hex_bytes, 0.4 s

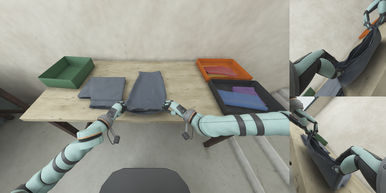R 103 431 274, -48 77 41, -46 -62 64, 0, tips 12 32 104, 16 46 105, 4 45 105. L -105 429 274, 25 78 58, -30 63 -72, 0, tips 13 -32 104, 16 -45 105, 3 -45 105. Base. Head 0 40. Camera 1317, 0 77 64, 100 0 0

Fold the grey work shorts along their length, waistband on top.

754A696E6A0298677EFFF80080080080080080080080080076958572F61F7DE7B1FFF800800800800800800800800800800800800800800
